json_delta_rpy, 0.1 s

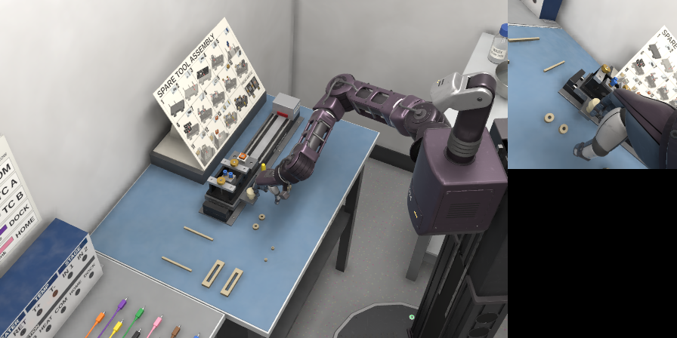R 465 -240 940, 1 0 -100, 86 -52 1, 35, tips 12 3 104, 12 66 106, 5 36 62, -8 34 55, -18 33 50. Base. Camera 531 916 2391, -2 -66 -75, -100 5 -2

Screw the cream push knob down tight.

{"arm": {"position": {"x": 2.2, "y": 1.4, "z": 0.4}, "grip": 0.49, "index": {"index_x": -0.6, "index_y": 2.6, "index_z": -0.5}}}
